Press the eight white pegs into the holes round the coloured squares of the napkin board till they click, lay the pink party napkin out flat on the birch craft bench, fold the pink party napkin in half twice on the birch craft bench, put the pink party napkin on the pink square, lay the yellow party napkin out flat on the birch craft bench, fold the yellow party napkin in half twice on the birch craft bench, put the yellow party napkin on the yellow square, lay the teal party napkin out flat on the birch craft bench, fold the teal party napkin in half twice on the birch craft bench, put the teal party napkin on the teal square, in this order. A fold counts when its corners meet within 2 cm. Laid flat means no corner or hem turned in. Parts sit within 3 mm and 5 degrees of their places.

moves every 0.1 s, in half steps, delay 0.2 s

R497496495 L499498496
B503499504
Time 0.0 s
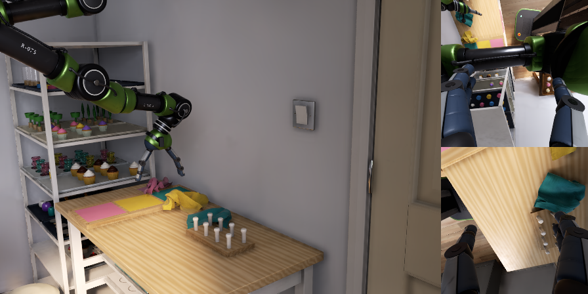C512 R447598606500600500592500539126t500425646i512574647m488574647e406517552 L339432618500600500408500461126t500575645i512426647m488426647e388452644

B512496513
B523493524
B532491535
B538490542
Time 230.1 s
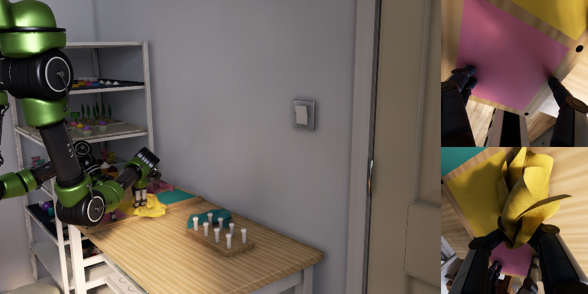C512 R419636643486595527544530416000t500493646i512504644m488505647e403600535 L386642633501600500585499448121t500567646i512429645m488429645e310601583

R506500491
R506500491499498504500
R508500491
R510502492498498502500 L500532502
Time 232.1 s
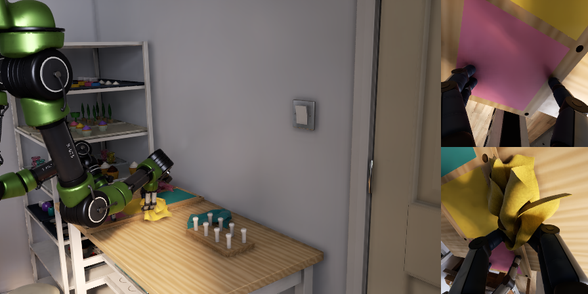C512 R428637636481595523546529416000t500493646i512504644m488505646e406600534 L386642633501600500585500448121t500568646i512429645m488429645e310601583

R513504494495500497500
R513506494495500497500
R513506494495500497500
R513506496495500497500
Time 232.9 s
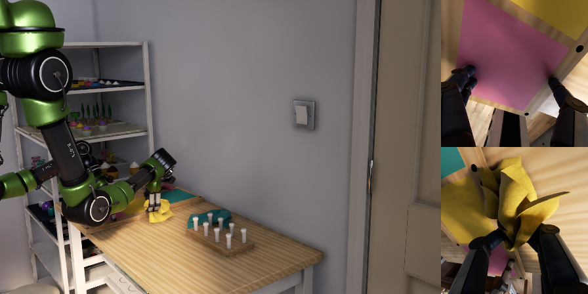C512 R432639634485597518547523415000t500493646i512504644m488505646e407600535 L386642633501600500585500448121t500568646i512429645m488429645e310601583

R513506496495500495500
R513506498493500495500
R513506498
R515504499495500497500
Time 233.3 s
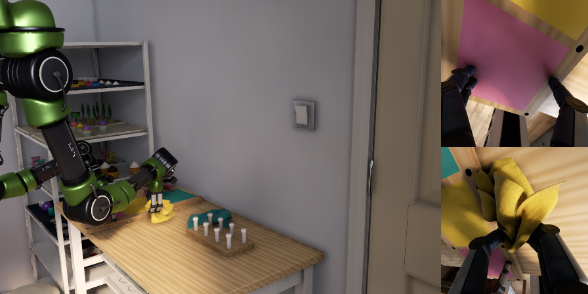C512 R434639633487598515547520414000t500493646i512504644m488504646e407599536 L386642633501600500585500448121t500568646i512429645m488429645e310601583

R515506499495500495500
R515506499495500495500
R513506498495500495500
R513506498495500495500
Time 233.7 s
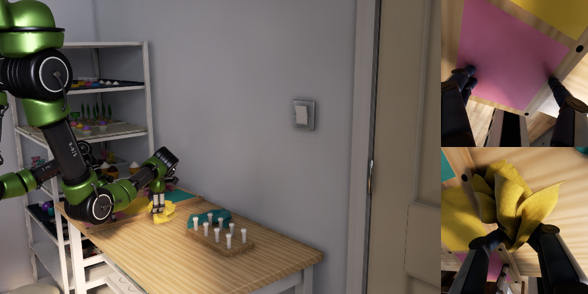C512 R437640632489599513548516414000t500493646i512504644m488504646e408599537 L386642633501600500585500448121t500568646i512429645m488429645e310601583

R513506498495500495500
R514506501495500495500
R514506501495500495500
R514506501497500495500
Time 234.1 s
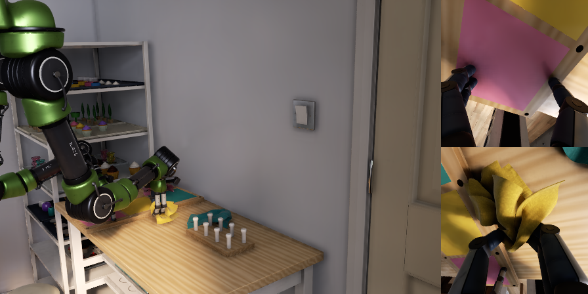C512 R439641632492599510548512413000t500493646i512504644m488504646e408599538 L386642633501600500585500447121t500568646i512429645m488429645e310601583

R514506501497500493500
R514508501497500493500
R514508501497500493500
R514508503497500495500
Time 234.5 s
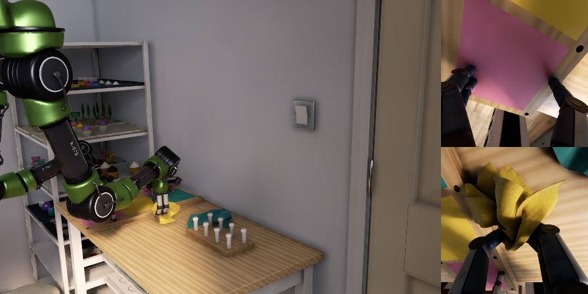C512 R441642632495600508549509413000t500493646i512504644m488504646e409598538 L386642633501600500585500447121t500568646i512429645m488429645e310601583

R514506503497500495500
R516506503495500495500
R516506501495500493500
R516508503
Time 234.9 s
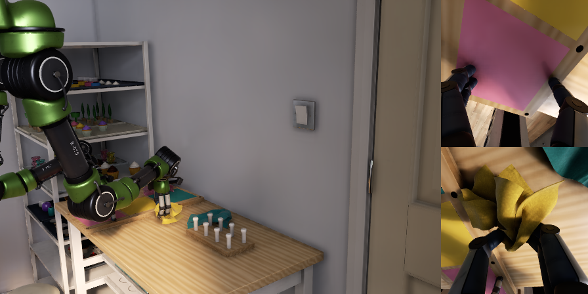C512 R443642632499600507549506413000t500493646i512504644m488504646e409598539 L386642633501600500585500447121t500568646i512429645m488429645e310601583

R514508503497502493500
R516508503497502493500
hold
hold
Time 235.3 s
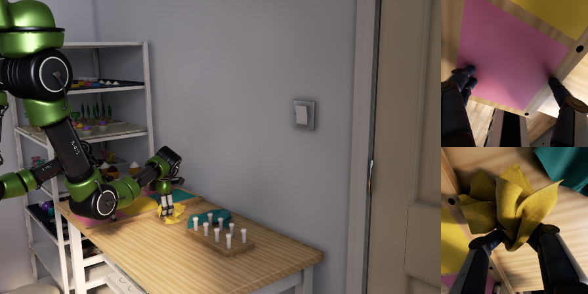C512 R446643632502600505549503413000t500493646i512504644m488504646e410597540 L386642633501600500585500447121t500568646i512429645m488429645e310601583

R504504501498500500500
hold
hold
R502502500
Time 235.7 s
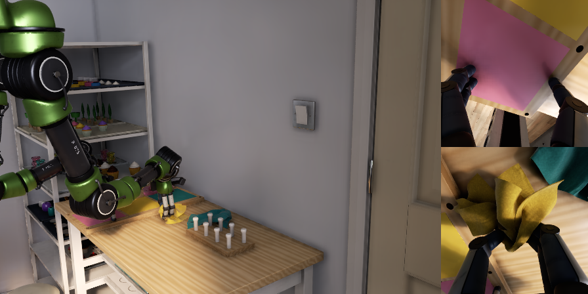C512 R447644632504600504549501413000t500493646i512504644m488504646e410597541 L386642633501600500585500447122t500568646i512429645m488429645e310601583

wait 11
R504504499
R505504495
R505504493
R504504493
R504504493
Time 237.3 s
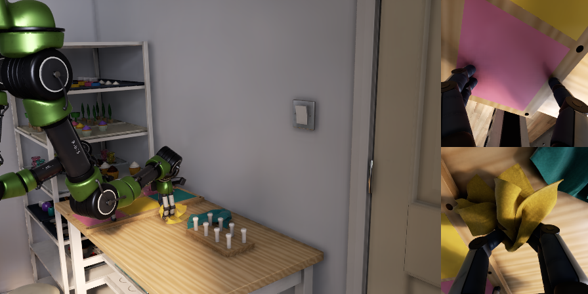C512 R447644632504600504549501413000t500492646i512504644m488504646e410597541 L386642633501600500585500447122t500568646i512429645m488429645e310601583

R505506493
R505506493
R506506491
R506504491
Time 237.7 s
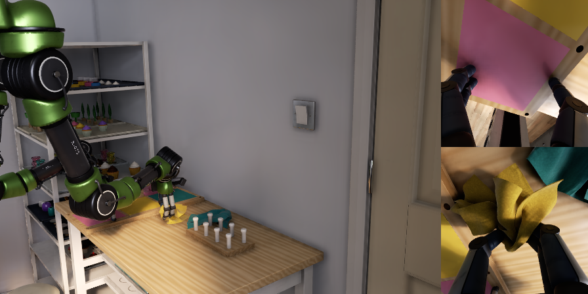C512 R448644631504600504549501413000t500492646i512504644m488504646e410597540 L386642633501600500585500447122t500568646i512429645m488429645e310601583

R506504491
R506506491
R506506491
R506506491
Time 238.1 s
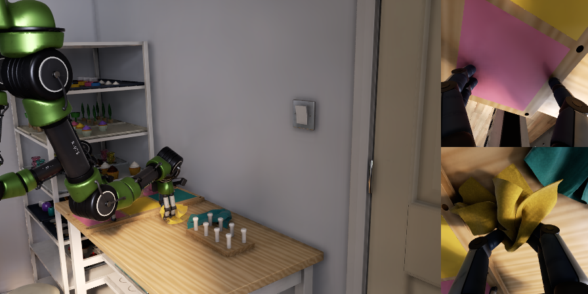C512 R448644630504600504549502413000t500492646i512504644m488504646e410598540 L386642633501600500585500447122t500568645i512429645m488429645e310601583

R506506491
R506508491
R506506491
R506506489
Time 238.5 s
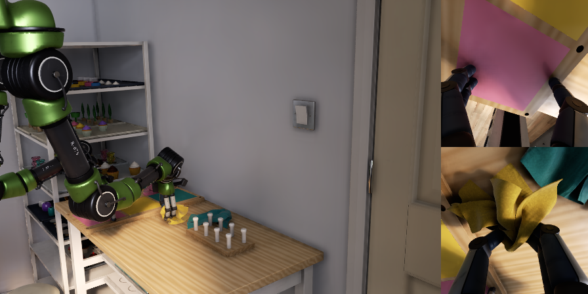C512 R449644629504600504549502413000t500492646i512504644m488504646e410598539 L386642633501600500585500447122t500568645i512430645m488429645e310601583

R504506489498502500500
R505506487
R505506487
R507508487
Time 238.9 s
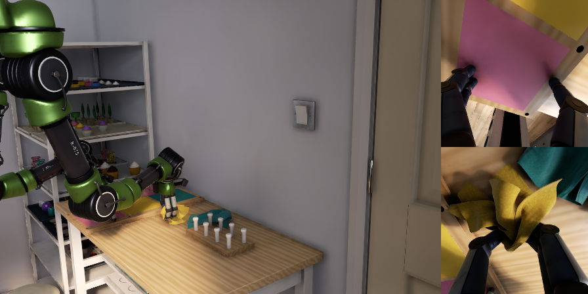C512 R449644629504600505549502413000t500492646i512504644m488504646e410598538 L386642633500600500585500447122t500568645i512430645m488429645e310601583

R507508485
R507508485
R507508483
R507508485
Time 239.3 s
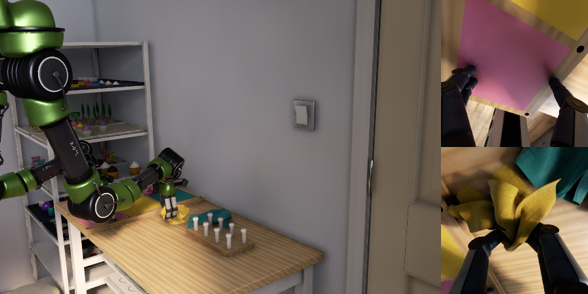C512 R450644628505600505549502413000t500492646i512503644m488504646e410598538 L386642633500600500585500447122t500569645i512430645m488430645e310601583

R507508485496500499500
R507508485
R507508485
R507508485
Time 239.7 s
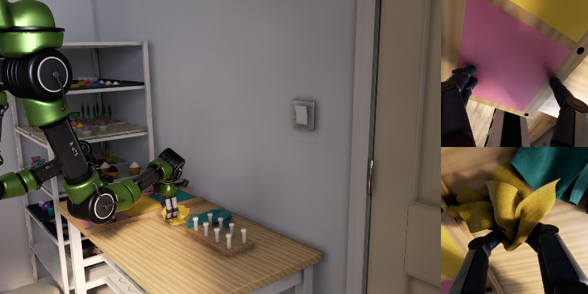C512 R450644627505600505549502413000t500491646i512503644m488504646e410599537 L385642633500600501585500447122t500569645i512430645m488430645e310601583

R507508485
R507508485496502499500
R507508483
R507510483
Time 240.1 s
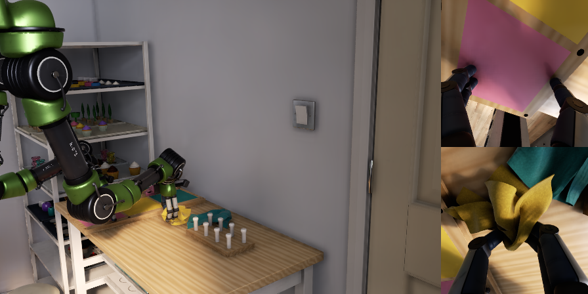C512 R451644626505600505549502413000t500491646i512503644m488504646e410599536 L386642633500600501585500447123t500570645i512430645m488430645e310601583

R505510483
R505510485
R505510485
R507510485
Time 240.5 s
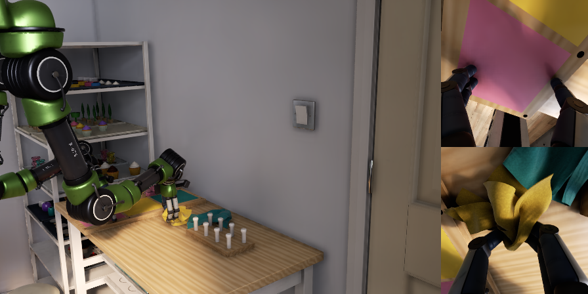C512 R452644624505600505549502413000t500491646i512503644m488504646e410599536 L386642633500600501585501447124t500572645i512431645m488430645e310601583

hold
hold
R504508489
hold
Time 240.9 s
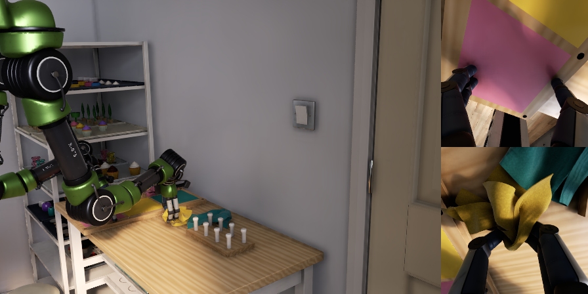C512 R452644624505600505549502413000t500491646i512503644m488504646e409599535 L386643633500600501585501447125t500572644i512431645m488430645e309601583

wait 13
L497532505
hold
hold
hold
hold
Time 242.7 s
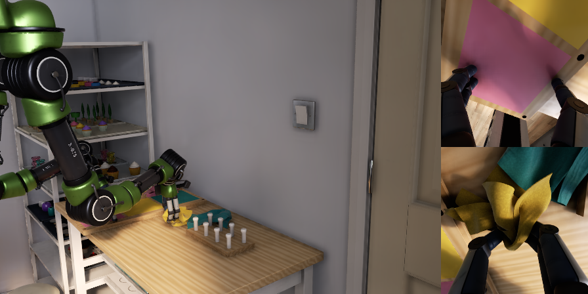C512 R452644623505600505549502413000t500491646i512503644m488504646e409599535 L386643633499600501585501447125t500573644i512431645m488430645e309601583

hold
hold
hold
hold
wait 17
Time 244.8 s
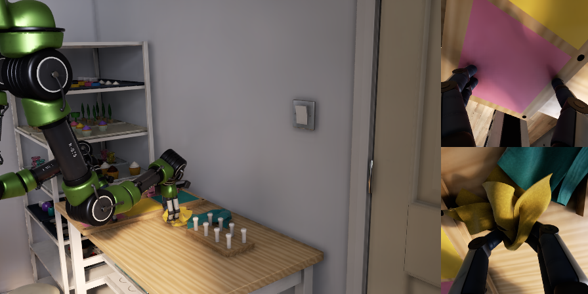C512 R452644623505600505549502413000t500491646i512503644m488504646e409599535 L386643633499600501585501447125t500573644i512431645m488430645e309601583

hold
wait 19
R500508500
R496508507
R493506515
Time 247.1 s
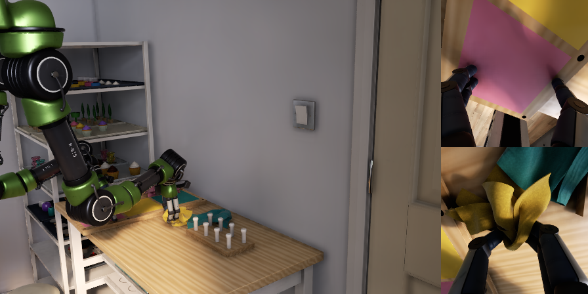C512 R452644623505600505549502413000t500492646i512503644m488504646e409599535 L386643633499600501585501447125t500573644i512431645m488430645e309601583

R492504521
R491504523
R494502521
R495502515500500500500
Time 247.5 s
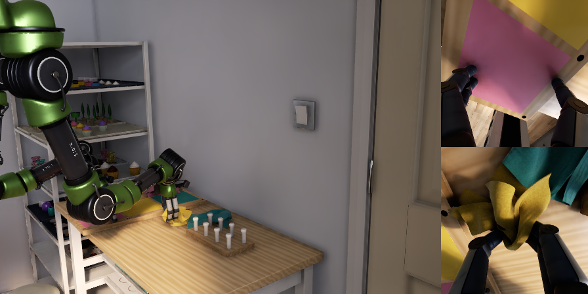C512 R451644625505600504548501412000t500492646i512503644m488504646e410599536 L386643633499600501585501448125t500573644i512431645m488430645e309601583

hold
hold
hold
hold
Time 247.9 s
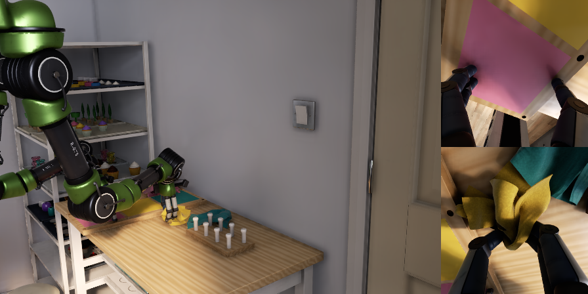C512 R450644627505600504548501412000t500492646i512503644m488504646e410598538 L386643633499600501585501448125t500573644i512431645m488430645e309601583

hold
hold
R501504504
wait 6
Rt500531479i500481490m500480488
Rt500512491i500498498m500497496
Rt500486498i500520502m500519500
Rt500474500i500528503m500529501
R499502504t500470501i500531502m500531501
Rt500481501i500518501m500518501
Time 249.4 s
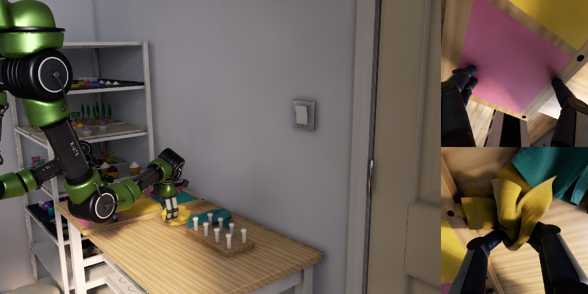C512 R450645627505600504548501412000t500492644i512507644m488507645e410598538 L386643633499600501585501448125t500573644i512431645m488430645e309601583

Rt500493500i500507500m500506500
hold
Rt500501500
hold
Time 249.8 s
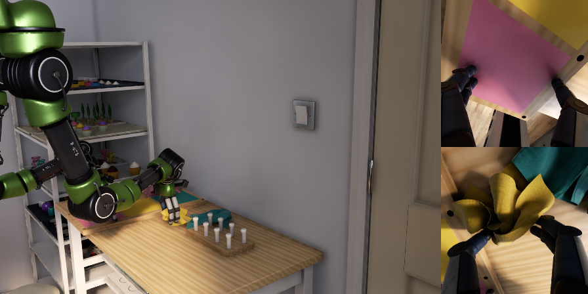C512 R450645627505600504548501412052t500465645i512533647m488534647e410598538 L386643633499600501585501448126t500573644i512431645m488430645e309601583

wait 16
R501488506
R500472508
R500454510
R500444512
R499436516
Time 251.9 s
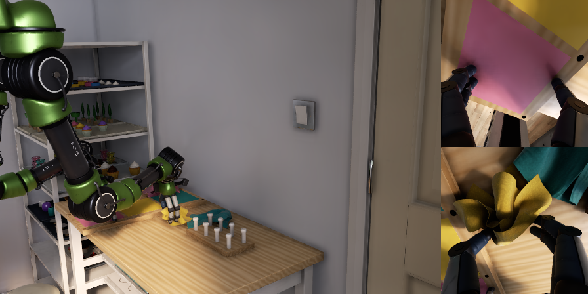C512 R450643628505600504548501412051t500466645i512533647m488533647e410598538 L386643633500600501585501448126t500573644i512431645m488429645e309601583

R497436524
R495442536498500502500
R492454549495500503500
R490468559495500507500
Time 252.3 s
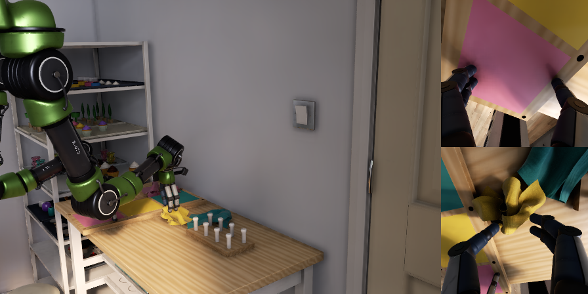C512 R450632630505600504548501412051t500466645i512533647m488533647e411597541 L386643633500600501585501448126t500573644i512431645m488429645e309601583

R490480563495500507500
R491488557495502507500
R493494547495500505500
R496498530
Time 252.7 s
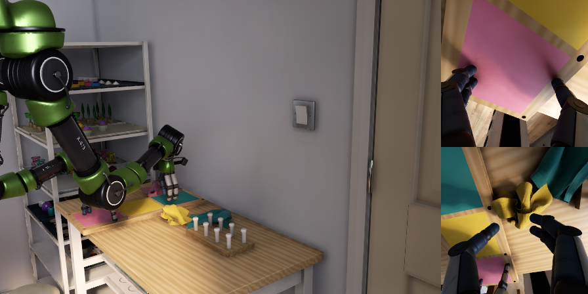C512 R449626638503600502548500412051t500466645i512533647m488533647e415593550 L386643633500600501585501448126t500573644i512431645m488429645e309601583

hold
hold
hold
hold
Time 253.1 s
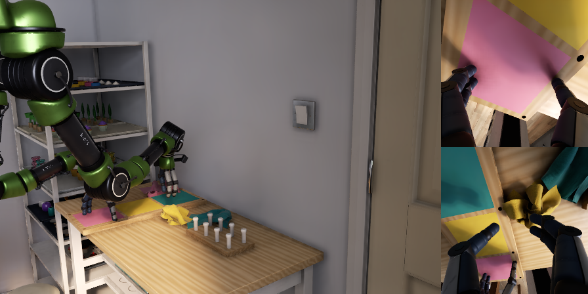C512 R448625643500600499548499412051t500466645i512533647m488533647e416589555 L386643633500600501585501448126t500573644i512431645m488429645e309601583

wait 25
R501504504i500499500m500499500
R504514511t500505500i500495500m500495500
R504526519
R507536524502502502500i500495500m500495500
R507540526t500501500i500499500m500499500
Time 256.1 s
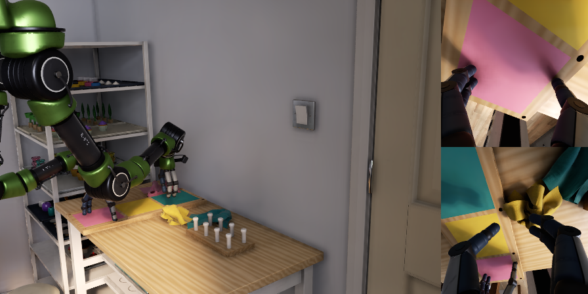C512 R448626644500600500548499412047t500468645i512531647m488531647e417589555 L386643633500600501585501448126t500573644i512430645m488429645e310601583

R506530520t500509498i500493498m500493498
R504516511500500500500t500503500i500498500m500498500
Rt500508498i500493498m500493498
Rt500498501i500501501m500501501
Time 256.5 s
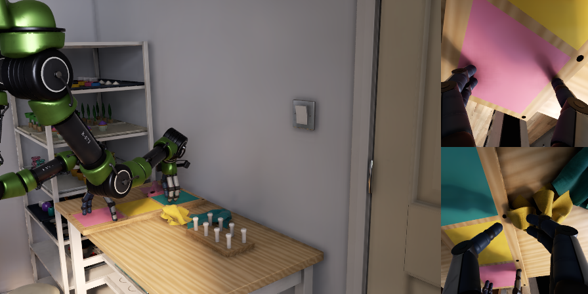C512 R449631648499600500547500412036t500473645i512526646m488526646e417588557 L386643633500600501585501448126t500573644i512430645m488429645e309601583

hold
hold
hold
hold
hold
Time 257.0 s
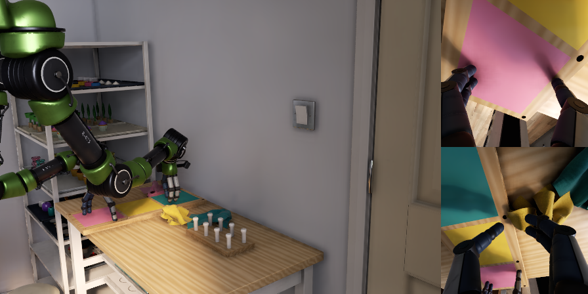C512 R449632648499600500548500412036t500473645i512526647m488526647e418588557 L386643633500600501585501448126t500573644i512430645m488429645e310601583

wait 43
R499504504
R500508502
R500514502
R500516502
R500518502
R500516502
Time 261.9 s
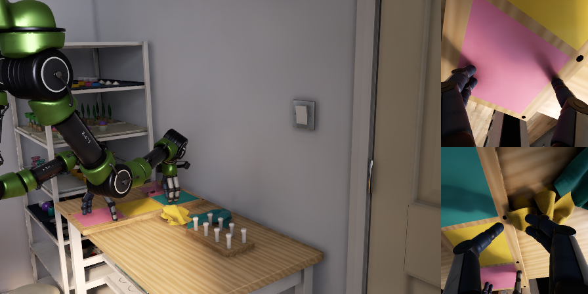C512 R449633648499600500548500412036t500473645i512526647m488526647e417588557 L386643633500600501585501448126t500573644i512430645m488429645e310601583

R500518502
R500516502
R500516502
R500514502
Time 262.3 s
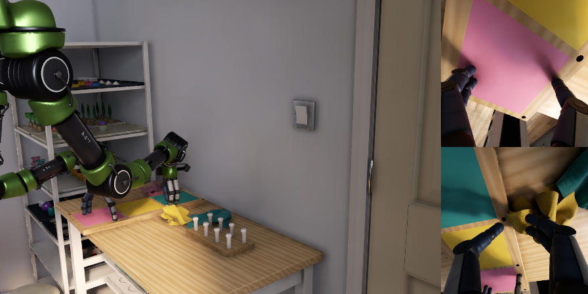C512 R449635648499600500548500412036t500473645i512526647m488526647e417588557 L386643633500600501585501448126t500573644i512430645m488429645e310601583

R500516502
R500516502
R502516502500498498500
R502516502
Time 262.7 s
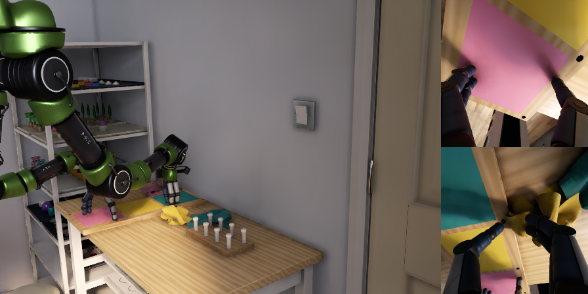C512 R449637648499600500548500412036t500473645i512526647m488526647e417588557 L386643633500600501585501448126t500573644i512430645m488429645e310601583

R502516502
R500516502
hold
hold
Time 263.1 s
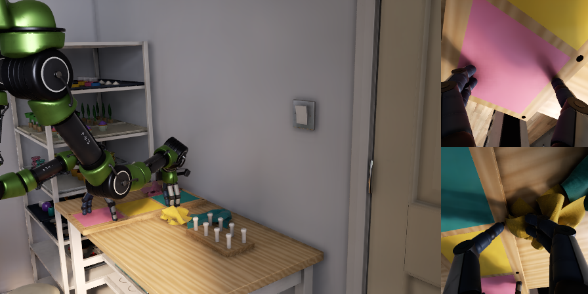C512 R449640648500600500548500412036t500473645i512526647m488526647e417588557 L386643633500600501585501448126t500573644i512430645m488429645e310601583

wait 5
R500500500
hold
hold
R500502502
hold
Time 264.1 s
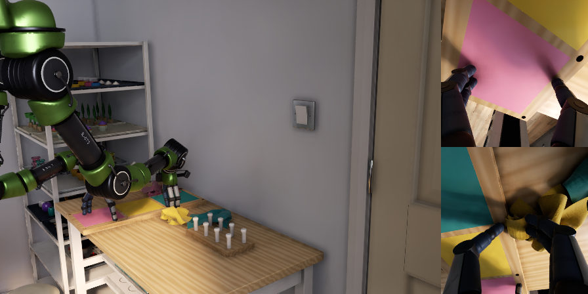C512 R449641648500600500548500412036t500473645i512526647m488526647e417589556 L386643633500600501585501448126t500573644i512430645m488429645e310601583

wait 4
Rt500505500i500495500m500495500
hold
Ri500495500m500495500
Rt500505500i500494500m500495500
Rt500505500i500495500m500495500
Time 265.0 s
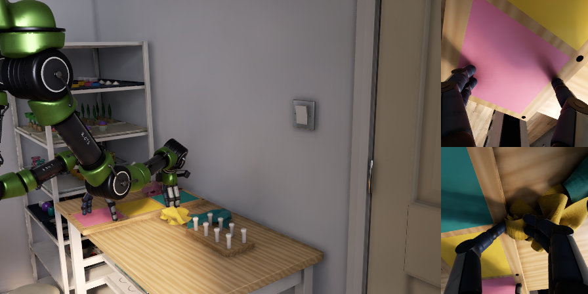C512 R449641648500600500548500412028t500477645i512522647m488522647e417589556 L386643633500600501585501448126t500573644i512430645m488429645e310601583

Ri500494500m500495500
Rt500505500i500494500m500495500
Rt500505500i500494500m500495500
Ri500494500m500495500
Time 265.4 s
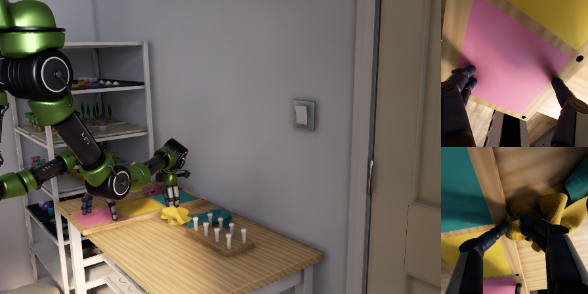C512 R449641648500600500548500412018t500482645i512516647m488517647e417589556 L386643633500600501585501448126t500573644i512430645m488429645e310601583

Rt500505500i500494500m500494500
Rt500505500i500494500m500494500
Rt500505500i500493499m500494500
Rt500505500i500493499m500494500
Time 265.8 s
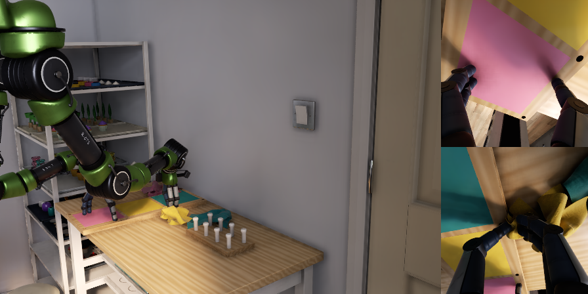C512 R449641648500600500548500412007t500487646i512511647m488511647e417589556 L386643633500600501585501448126t500573644i512430645m488429645e310601583

Rt500506500i500492499m500493500
Rt500502499i500492499m500493499
Rt500505498i500494498m500496498
Rt500519491i500484492m500485493
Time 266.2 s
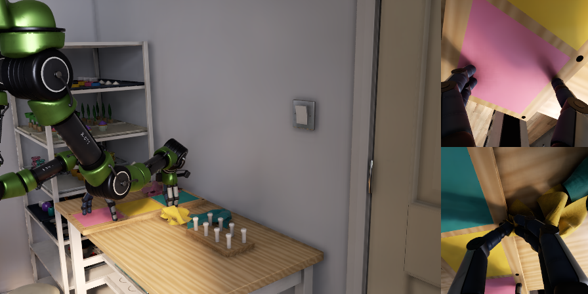C512 R449641648500600501548500412000t500489647i512507648m488506648e417589556 L386643633500600501585501448126t500573644i512430645m488429645e310601583

Rt500531482i500476486m500477487
Rt500535476i500471482m500473483
Rt500534477m500473484
Ri500473484
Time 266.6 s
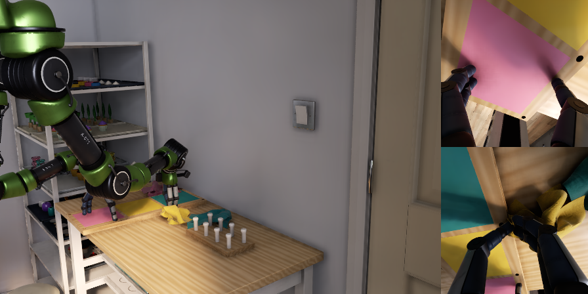C512 R449641648500600500548500412000t500491646i512504647m488504647e417589556 L386643633500600501585501448126t500573644i512430645m488429645e310601583

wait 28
R496502501
R492502498
R491502496
R491502494
R491502494
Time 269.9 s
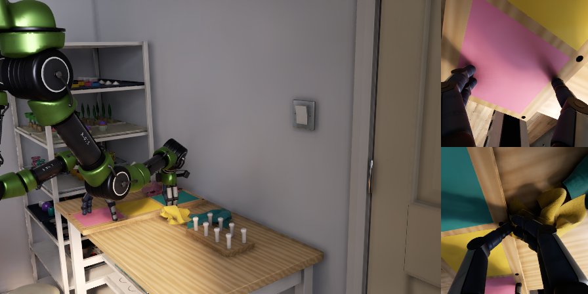C512 R448641647500600500548500412000t500492645i512503647m488504646e417589556 L386643633500600501585501448126t500573644i512429645m488429645e310601583

R491502494
R491502494
R491502494
R491502494
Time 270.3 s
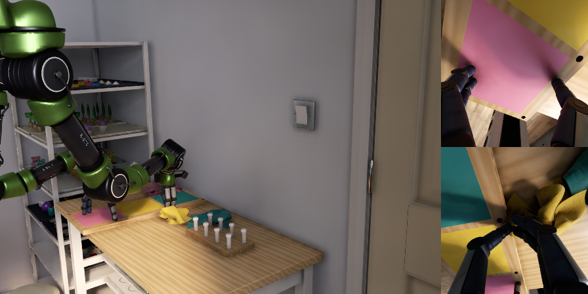C512 R447641646500600500548500412000t500492645i512503647m488504646e416590555 L386643633500600501585501448126t500573644i512429645m488429645e310601583

R491500496
R491500496
R491500496
R489500494
